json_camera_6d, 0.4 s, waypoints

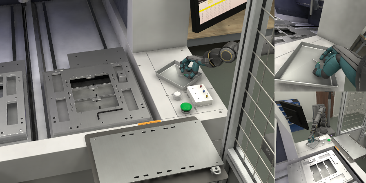R 180 -63 1661, -50 77 39, -45 -62 64, 8, tips 15 24 90, 15 55 92, 5 36 63. Camera 979, 0 -79 -62
{"arm": {"position": [0.180, -0.063, 1.661], "rotation": [-0.736, -0.142, -0.661, -0.454, -0.621, 0.639], "gripper": 0.008, "thumb": [0.015, 0.024, 0.090], "index": [0.015, 0.055, 0.092], "middle": [0.005, 0.036, 0.063]}}

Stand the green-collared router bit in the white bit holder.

{"arm": {"position": [0.180, -0.062, 1.661], "rotation": [-0.737, -0.141, -0.661, -0.454, -0.621, 0.639], "gripper": 0.001, "thumb": [0.014, 0.029, 0.091], "index": [0.016, 0.048, 0.092], "middle": [0.005, 0.037, 0.062]}}
